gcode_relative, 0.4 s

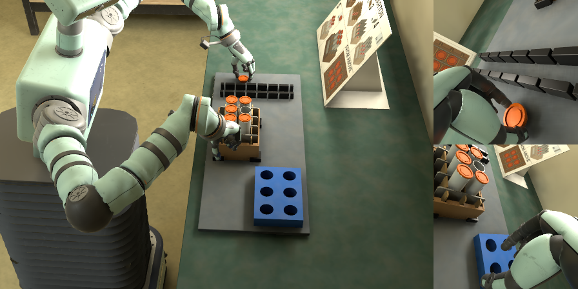R 483 -214 174, 0 -1 -100, 71 70 0, 23, tips 13 15 105, 12 64 105, 5 37 62. L 507 278 28, 3 -1 -100, -87 49 -3, 17, tips 13 -18 105, 12 -60 106, 6 -37 62. Base. Camera 544 -1227 1146, -6 73 -68, 100 7 -2

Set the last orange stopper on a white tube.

T1 G91 G1 X0.0 Y0.0 Z0.0 A0.0 B0.0 C0.0 S23.1
T2 G91 G1 X0.0 Y-1.0 Z12.5 A0.0 B0.0 C-0.3 S1.4
T2 M100 (thumb) 0.9 -7.0 -1.8
T2 M100 (index) 0.9 5.3 -1.8
T2 M100 (middle) 0.0 0.0 -3.1
